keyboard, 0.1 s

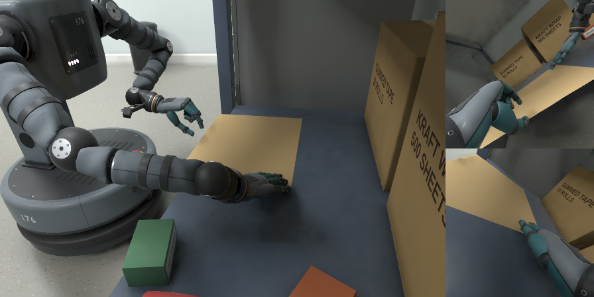R 35 482 531, 11 99 12, 63 -16 76, 31, tips 56 103 75, 27 143 98, 5 156 100, -17 144 98, -40 121 88. L -115 415 839, 59 79 -18, -75 61 23, 17, tips 15 -24 124, 15 -68 125, 6 -44 75, -10 -40 66, -21 -39 59. Camera 681, -4 51 86, 100 7 0

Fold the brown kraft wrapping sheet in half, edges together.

R> x2
